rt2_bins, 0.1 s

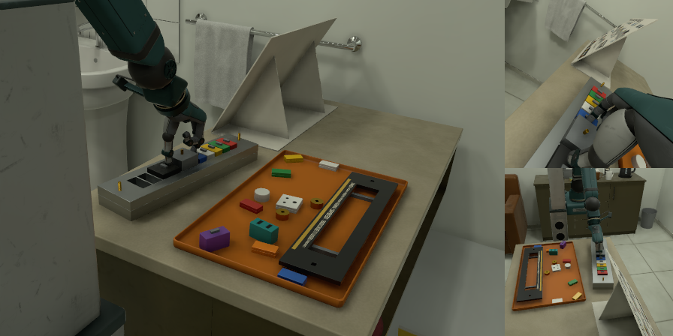R 90 -581 65, 14 -2 -99, -18 -98 -1, 34, tips 15 12 124, 15 79 125, 7 44 72. Base. Camera -446 174 475, 40 -81 -43, -88 -47 6

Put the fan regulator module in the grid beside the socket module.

0 128 128 131 128 128 128 158 128 128 128 128 128 128 128 128 128 128 128 128
